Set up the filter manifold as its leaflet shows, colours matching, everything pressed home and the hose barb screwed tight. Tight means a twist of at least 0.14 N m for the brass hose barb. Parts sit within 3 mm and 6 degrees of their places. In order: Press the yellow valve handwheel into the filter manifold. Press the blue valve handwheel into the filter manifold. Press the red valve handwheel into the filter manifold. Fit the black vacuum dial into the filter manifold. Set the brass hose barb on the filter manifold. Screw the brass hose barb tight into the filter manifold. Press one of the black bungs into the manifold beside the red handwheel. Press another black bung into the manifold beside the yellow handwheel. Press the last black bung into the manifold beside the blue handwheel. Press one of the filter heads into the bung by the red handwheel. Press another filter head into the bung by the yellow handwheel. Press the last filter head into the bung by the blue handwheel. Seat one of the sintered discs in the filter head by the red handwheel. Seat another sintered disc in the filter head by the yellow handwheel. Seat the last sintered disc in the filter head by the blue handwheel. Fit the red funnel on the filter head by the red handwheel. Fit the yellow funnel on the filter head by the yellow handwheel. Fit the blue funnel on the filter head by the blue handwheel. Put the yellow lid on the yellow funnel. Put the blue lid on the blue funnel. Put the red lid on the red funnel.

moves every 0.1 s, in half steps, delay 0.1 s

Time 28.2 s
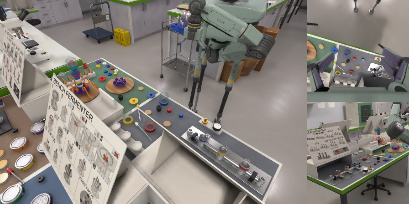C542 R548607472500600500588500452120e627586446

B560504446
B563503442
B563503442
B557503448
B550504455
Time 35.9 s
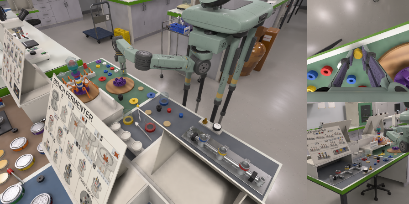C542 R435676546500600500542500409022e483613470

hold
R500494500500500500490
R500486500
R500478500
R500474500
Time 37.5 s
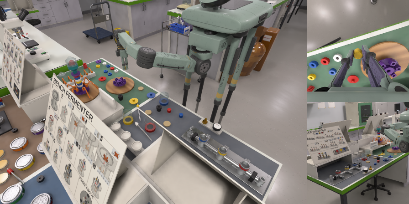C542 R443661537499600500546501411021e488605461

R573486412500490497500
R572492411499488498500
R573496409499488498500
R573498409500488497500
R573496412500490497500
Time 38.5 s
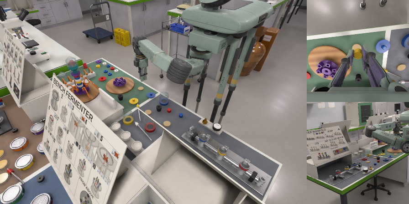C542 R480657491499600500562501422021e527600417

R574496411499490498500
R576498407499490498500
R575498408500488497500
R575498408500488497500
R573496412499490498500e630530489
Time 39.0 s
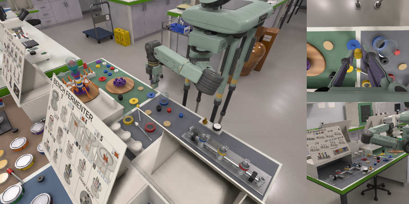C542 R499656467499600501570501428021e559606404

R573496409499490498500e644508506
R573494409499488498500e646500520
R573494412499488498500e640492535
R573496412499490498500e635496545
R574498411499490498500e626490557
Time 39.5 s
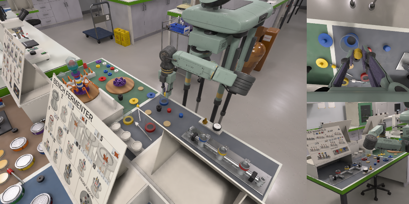C542 R518654444499600500577501436021e596610406

R573500409499490498500e613494560
R572498408499488498500e596500558
R570498409500488500500e582492562
R572500408500488500500e572496560
R575500408499488498500e560504552
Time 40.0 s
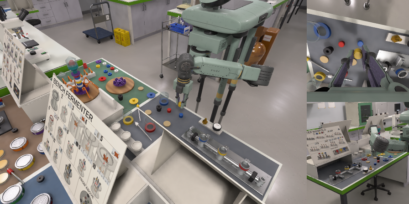C542 R537654421499600501583501443021e624610421

R573502412499490498500e549492550
R573504412499490498500e541486547
R573504412497490500500e532500536
R570502409497488500500
R569502407499488498500
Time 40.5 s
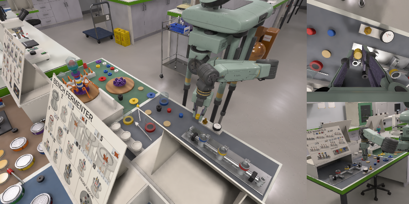C542 R556655398499600501587501452021e637609434

R571500406499490498500
R573504406499490498500
R572510408497488500500
R567518412499488498500
R556526423499490498500
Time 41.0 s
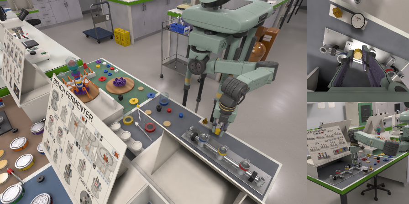C542 R576656372499600501592501462021e639614434

R544532441499492498500
R526532463
R509528482
R499518493
hold
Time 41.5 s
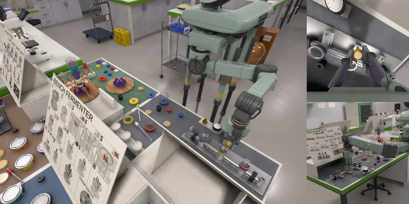C542 R583663363500600500594500465021e638617433

hold
hold
R499502506
R499504508
R499508506
R500510503
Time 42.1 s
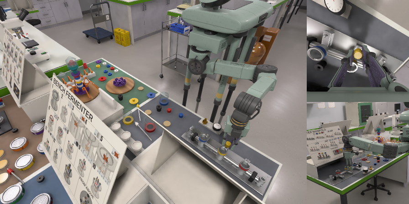C542 R583664364500600500594500465021e639618433

R498512501
R498512501
R498514501
R498518501
R498522501
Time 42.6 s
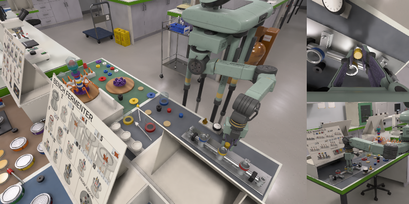C542 R583666364500600500594500465021e639619433

R500528500501500502500
hold
hold
R497506503
R497504503500500500515
R497502503
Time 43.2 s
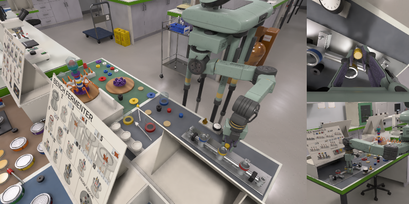C542 R583669364500600500594500465021e639620434

hold
hold
hold
hold
R500496500
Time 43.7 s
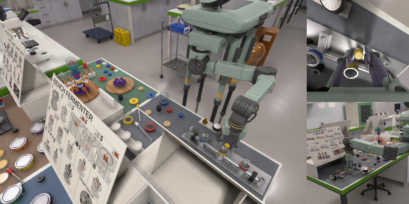C542 R582669365500600500594500465037e639620434

R500480500
R498460504
R487448519
R472446538500502500503
R454450561500504500500
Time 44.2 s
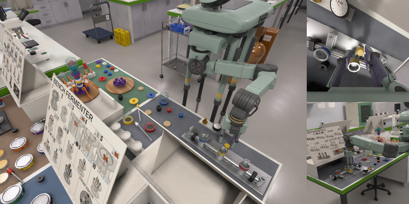C542 R581661367500600500594500465036e639617434

R440458578501508502500
R431470590503512500500e499474508
R427482594503514500500
R425498595502516499500
R428510592501516502500
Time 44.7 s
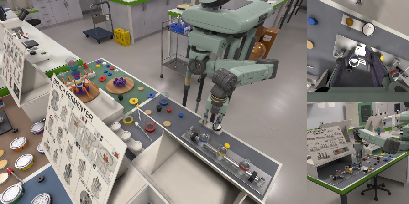C542 R564652388500600500590500457039e639610436

R433516591501516502500
R431520593501516502500e482494481
R428526595503514500500e473488473
R430530591503512500500e468488467
R438536579501508502500
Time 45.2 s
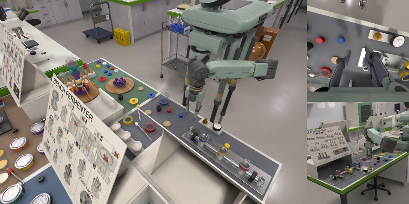C542 R546657413501600500584499445039e635608432

R450540562501506502500
R468540539
R484534518
R494522508
hold
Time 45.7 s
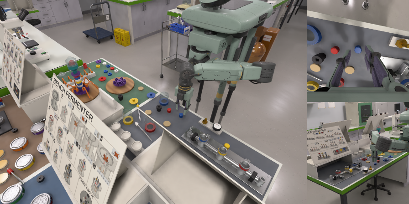C542 R537667424500600500582500442039e628608425

hold
hold
R500516497
R498534494
R498540494
R497534497
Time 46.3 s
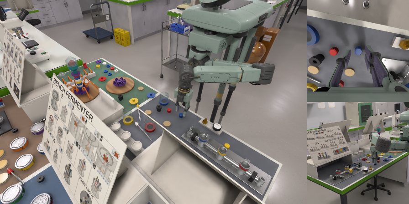C542 R537670424500600500582500442039e627610424

R500522500
R502514499
hold
R500502500
hold
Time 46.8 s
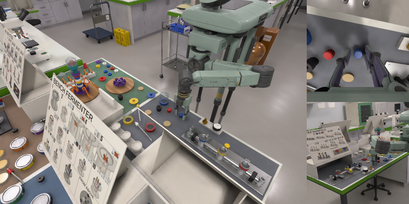C542 R537676423500600500582500442040e627613423

R500500500500500500474
hold
hold
hold
hold
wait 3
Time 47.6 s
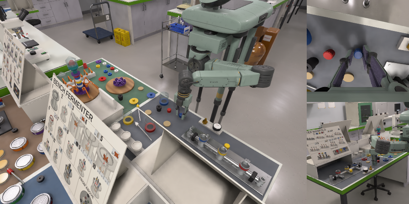C542 R537676423500600500582500442023e627613423

hold
hold
hold
hold
R500496500
R500486500
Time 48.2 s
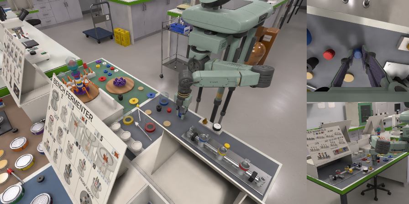C542 R537676423500600500582500442021e627612423

R500478500
R500474500
R499478498
R500488500
hold
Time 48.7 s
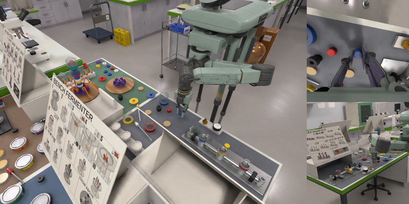C542 R537671423500600500582500442021e627610424

hold
hold
R505482493
R512462483
R525446461
